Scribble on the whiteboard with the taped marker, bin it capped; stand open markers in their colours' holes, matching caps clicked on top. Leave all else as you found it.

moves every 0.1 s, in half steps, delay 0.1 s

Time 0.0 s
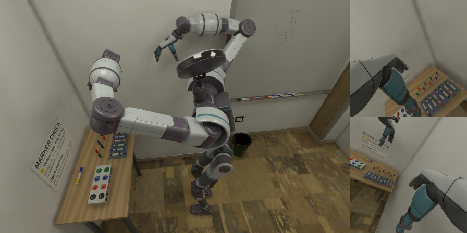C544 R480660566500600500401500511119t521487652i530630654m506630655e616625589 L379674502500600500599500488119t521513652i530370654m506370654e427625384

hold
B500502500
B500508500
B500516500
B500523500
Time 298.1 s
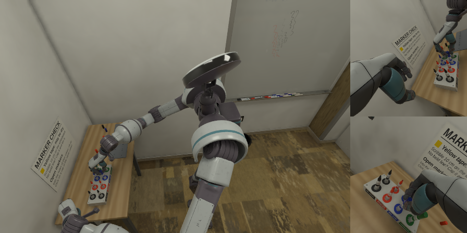C544 R362781416499600498405498468005t522543653i534567655m509569655e454749518 L358753342476595517572530438040t521472653i534412654m509412654e493732280

R500490500
R500490500
R500492500
hold
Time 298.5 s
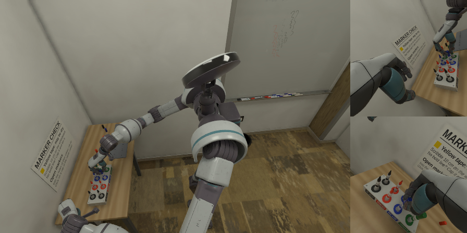C544 R362780416499600498405498468005t522543653i534568655m509569655e454749518 L358753342476595518572530438040t521472653i534412654m509412654e493732280

hold
hold
R500506500t500508498i500497499m499495498e498496505
R500510500t500503499i500499499m500498499
R500508500t500499500i500501500m500501500
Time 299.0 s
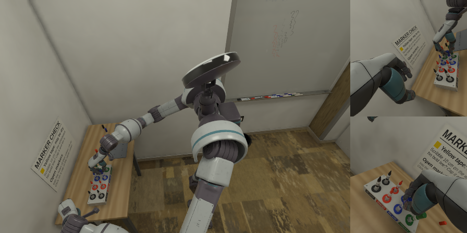C544 R362780416499600498405498468005t522543653i534568655m509569655e454748518 L358753342476595518572530438040t521472653i534412654m509412654e493732280

R500498500
R500480500t500499500i499501500m500501500
R500464500t500499500i499501500m500501500
R499452503t500497500i500503500m500503500
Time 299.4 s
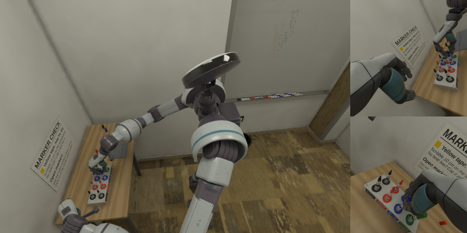C544 R362780416499600498405498468008t522541654i534569655m509571655e453748519 L358753342476595517572530438040t521472653i534412654m509412654e493732280

R499452509t500493500i500510500m500509500
R490456540t500491499i500514499m500512499
R482464576500502500500t500490500i500513500m500512500
R478482597499504498500t500490500i500511500m500510500
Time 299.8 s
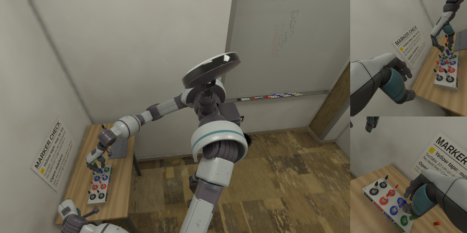C544 R362770420499600498405498468023t522535653i533578655m509579655e452744521 L358753342476595518572530438040t521472653i534412654m509412654e493732280

R478498603501504497500t500492500i500508500m500508500e521478565
R477508606t500496500i500505500e525478565
R476508604500504500500t500499500m500502500e528482562
R477514601e530484555
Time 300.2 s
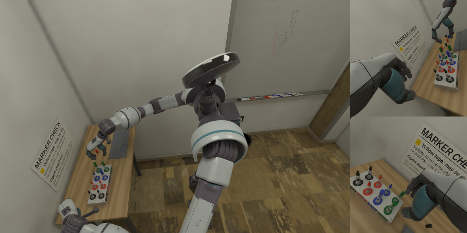C544 R357768442499600498405499470044t522525653i533590654m509590654e456740535 L358753342476595518572530438040t521472653i534412654m509412654e493732280

R477518601500504500500e530484550
R475518602500504500500
R478522603502504499500
R479522600502504499500
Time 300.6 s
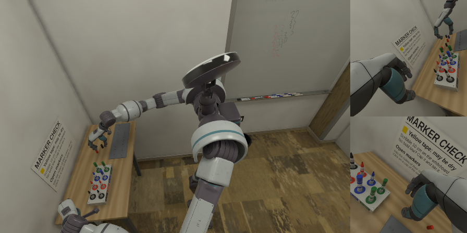C544 R351771464499600498404499473044t522525653i534590655m509590655e463736546 L358753342475595518572530438040t521472653i534412654m509412654e493732280

R477518601500504500500
R477520601500504500500
R477522601
R477520601501504502500
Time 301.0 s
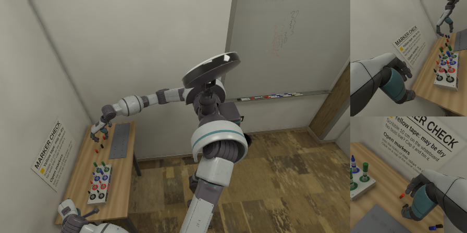C544 R346776486500600499403500476044t522525653i534590655m509590655e468733554 L358753342476595518572530438040t521472653i534412654m509412654e493732280

R477520601e515480528
R477520601502504499500
R477520601502504499500
R478520599500504500500
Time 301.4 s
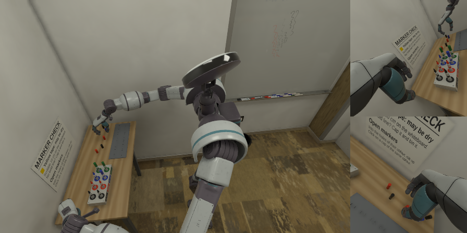C544 R341780508500600499402500478044t522525653i534590655m509590655e471729560 L358753342476595518572530438040t521472653i534412654m509412654e493732280

R479522600501504502500
R478532599501504502500
R481542589502504499500
R485542562
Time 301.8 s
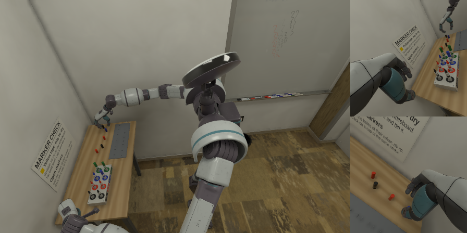C544 R336786530500600499402500480044t522525653i534590655m509590655e472728562 L358753342475595517572530438040t521472653i534412654m509412654e493732280

R492534533501502502500
R496518512
hold
hold
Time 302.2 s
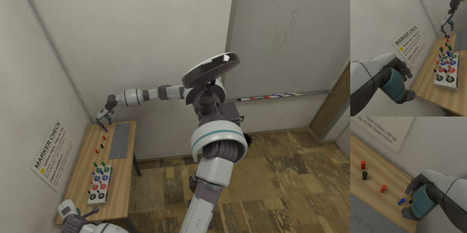C544 R334793539500600499402500482044t522525653i534590655m509590655e471729560 L358753342476595517572530438040t521472653i534412654m509412654e493732280

R502502499
hold
hold
R487518494t500505500i500496500m500496500
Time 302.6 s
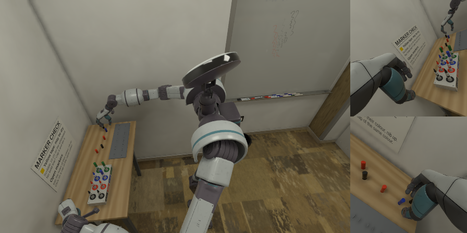C544 R334793539500600500402500482044t522525653i534590655m509590655e472729560 L358753342476595517572530438040t521472653i534412654m509412654e493732280

R477538490t500506500i500495500m500495500
R481550490t500506500i500495500m500495500
R490548495t500505500i500495500m500495500
R497540499t499504500i500495500m500495500
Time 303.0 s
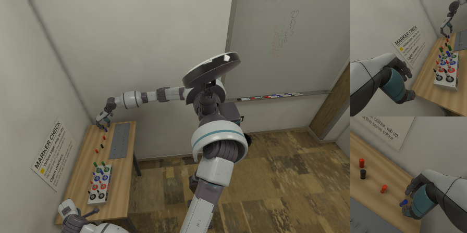C544 R331800537500600499402500482035t522530653i533586655m509586655e468732556 L358753342476595517572530438040t521472653i534412654m509412654e493732280

R500528500t499504500i500495500m500495500
R501514502t500504500i500495500m500495500
Rt500504500i500495500m500495500
R500502500t500505500i500495500m500495500
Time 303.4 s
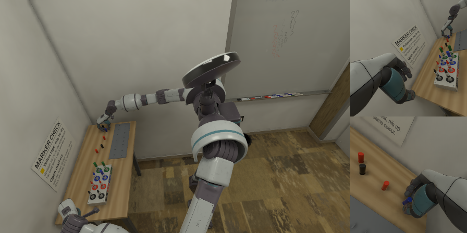C544 R330806537500600499402500482024t521535653i534580655m509580655e467734553 L358753342476595517572530438040t521472653i534412654m509412654e493732280

Rt500505500i500495500m500495500
Rt500505500i500495500m500495500
Rt500505500i500494500m500495500
Rt500505500i500494500m500494500
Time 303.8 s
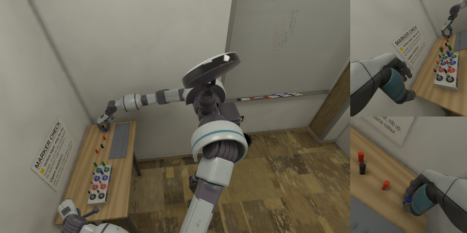C544 R330806537500600500402500482012t522541653i534574655m509574655e467734553 L358753342476595517572530438040t521472653i534412654m509412654e493732280

Rt500500499i500496500m500497500
R500498500t500505499i500498499m500498499
R500492500t501510497i499498498m500497497
R500480500t501513496i499497498m499496497
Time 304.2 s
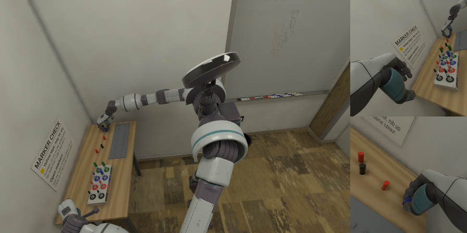C544 R330806537500600500402500482008t521541654i534570655m509570655e467734553 L358753342476595517572530438040t521472653i534412654m509412654e493732280

R500462500i499496498e500480517
R501446497i499494498m499494498
R502426484t500509498
R505416464499498498500
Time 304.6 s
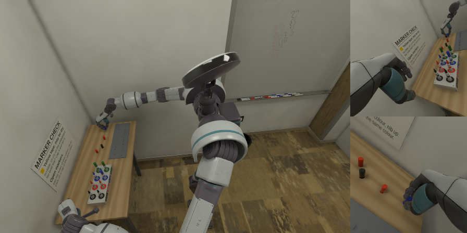C544 R330798537499600500402499482005t522545653i534570654m508571654e468730556 L358753342476595518572530438040t521472653i534412654m509412654e493732280

R508428432500496500500
R512450409500496500500
R515468395501496497500
R514470394499496498500
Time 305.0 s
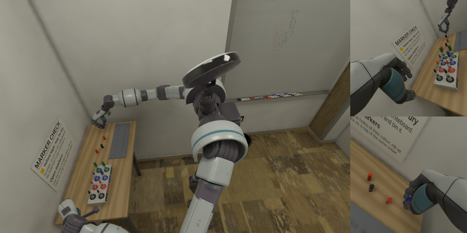C544 R333784524499600500402499480005t522544653i534570654m508571655e468728559 L358753342476595518572530438040t521472653i534412654m509412654e493732280

R514472394499496498500
R514476394500496500500e480506478
R513474392500496500500
R515474391499496498500
